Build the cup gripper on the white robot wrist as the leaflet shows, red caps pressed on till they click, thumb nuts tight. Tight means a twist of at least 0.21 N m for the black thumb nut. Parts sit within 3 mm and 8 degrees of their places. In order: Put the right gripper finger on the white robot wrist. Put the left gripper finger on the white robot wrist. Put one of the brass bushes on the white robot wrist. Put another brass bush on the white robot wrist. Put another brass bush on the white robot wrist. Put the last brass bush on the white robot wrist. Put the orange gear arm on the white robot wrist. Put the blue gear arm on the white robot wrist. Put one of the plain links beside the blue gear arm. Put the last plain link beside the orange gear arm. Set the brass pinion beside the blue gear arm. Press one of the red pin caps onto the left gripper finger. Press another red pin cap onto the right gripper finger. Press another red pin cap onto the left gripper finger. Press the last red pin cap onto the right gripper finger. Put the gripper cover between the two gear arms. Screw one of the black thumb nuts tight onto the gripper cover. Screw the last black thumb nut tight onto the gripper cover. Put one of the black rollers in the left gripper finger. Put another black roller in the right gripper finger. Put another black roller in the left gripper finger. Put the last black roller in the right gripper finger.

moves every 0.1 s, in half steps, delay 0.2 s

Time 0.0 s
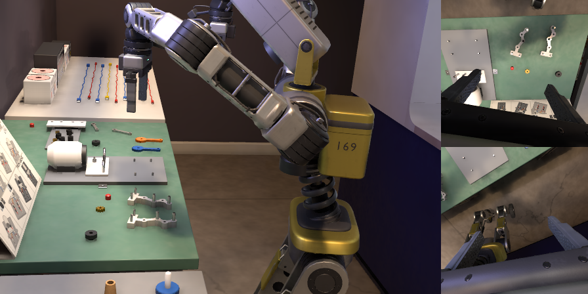C519 R502583671500600500510500599110e564543705 L453597599500600500490500400110e487547535

hold
B500500498
B500500492
B500500484
B500500475
B500500467
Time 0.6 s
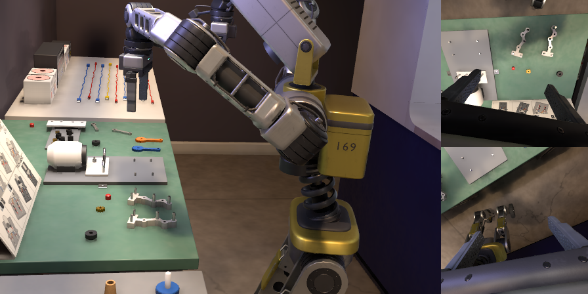C519 R503583672500600500512500599110e565543705 L453597601500600500488500401110e487547536

L500500502 B500500460
R502500500 B500500454
B500500447
L502500500 B500500441
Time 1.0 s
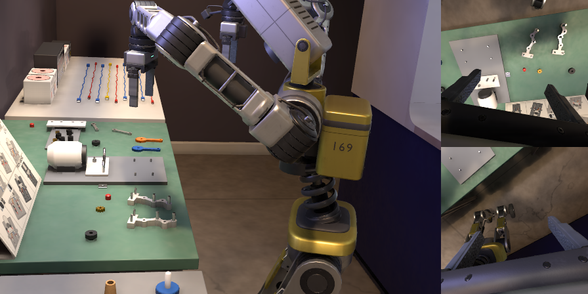C519 R513583678500600500523500597110e576543704 L455597613500600500478500403110e482547544

R502500502 B500500436
B500500431
B500500427
L500500502 B500500424
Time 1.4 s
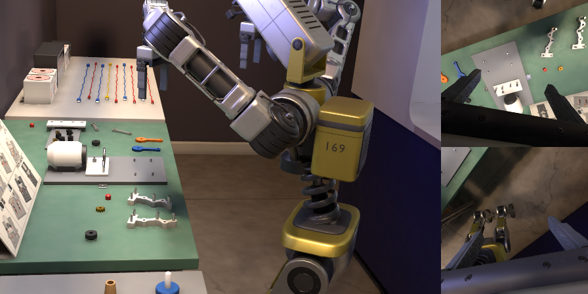C519 R530583687500600500540500591110e597543701 L461597634500600500460500408110e475547560

B500500422
B500500420
B500500419
B500500420
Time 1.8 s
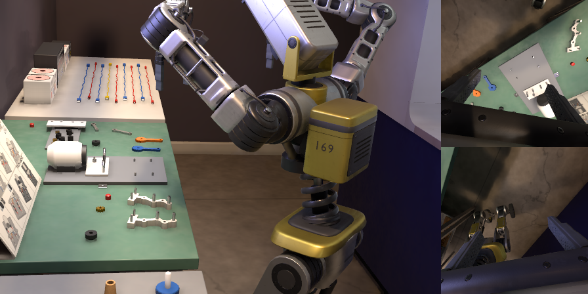C519 R554583692500600500561500579110e621543690 L474597657500600500439500421110e470547583

B500500421
B500500423
B500500425
B500500428
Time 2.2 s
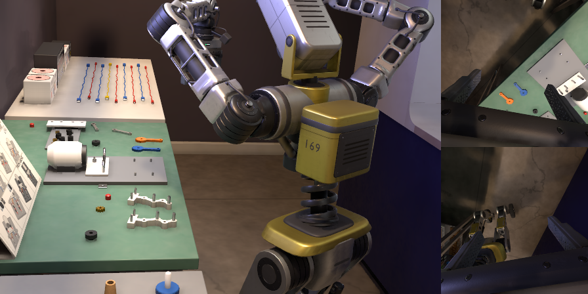C519 R579583692500600500579500562110e644543673 L493597678500600500421500438110e470547607

B500500433
B500500438
B500500443
R498500500 B500500449
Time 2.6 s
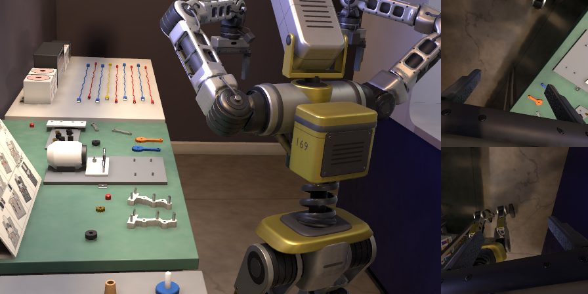C519 R600583687500600500590500543110e660543654 L513597692500600500410500457110e476547627

L498500498 B500500456
B500500463
B500500471
B500500478
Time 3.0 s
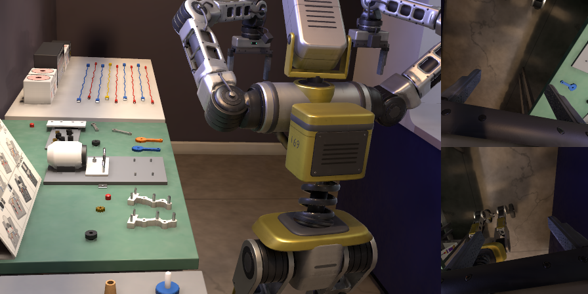C519 R614583680500600500596500529110e669543638 L529597698500600500404500471110e483547641

B500500486
R498500502 L498500500
B504500499
B513500500
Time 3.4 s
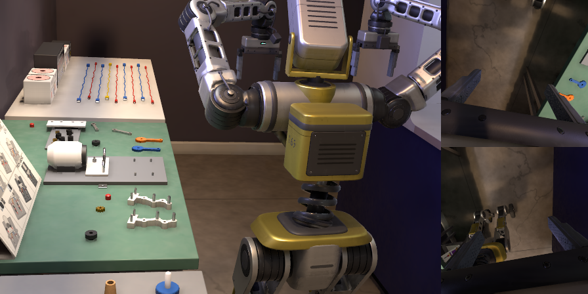C519 R619583677500600500597500523110e672543630 L535597700500600500403500477110e486547647

B523500500
B532500500
B540500500
B548500500
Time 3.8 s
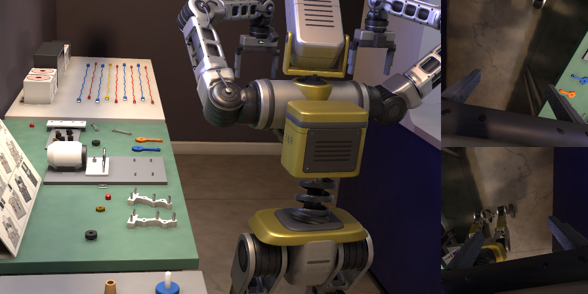C519 R617583684500600500597500523110e670543635 L533597707500600500403500477110e485547652

B555500500
B559500500
B563500500
B565500499
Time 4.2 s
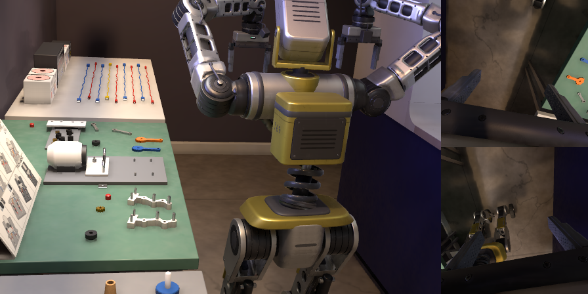C519 R612583706500600500597500523110e665543656 L528597728500600500403500477110e480547672

B566500499
B566500500
B564500500
B561500500
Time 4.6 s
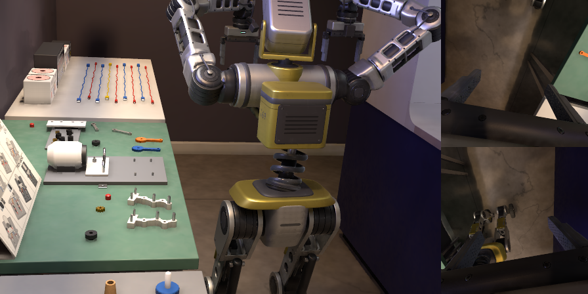C519 R605583735500600500597500523110e659543684 L522597757500600500403500477110e473547700

B556500500
B550500500
B543500500
B535500500
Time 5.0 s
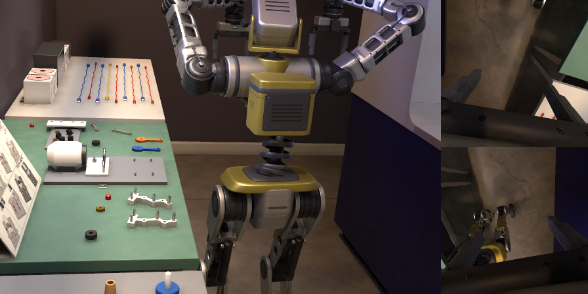C519 R599583761500600500597500523110e652543710 L515597783500600500403500477110e467547727

B526500500
L500498498 B517500500
B508500500
B501500502
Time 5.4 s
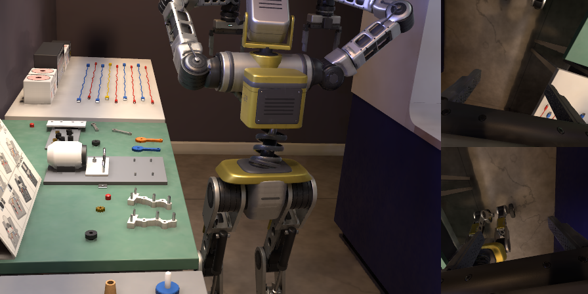C519 R596583775500600500597500523110e649543726 L512597797500600500403500477110e463547743

B499500507
B500500514
B501500521
B501500527
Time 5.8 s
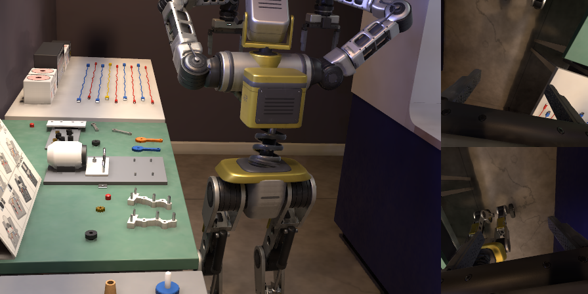C519 R594583776500600500597500525110e648543729 L510596797500600500403500475110e462547744

L498500500 B501500532
B501500538
B501500543
R498500502 B501500549
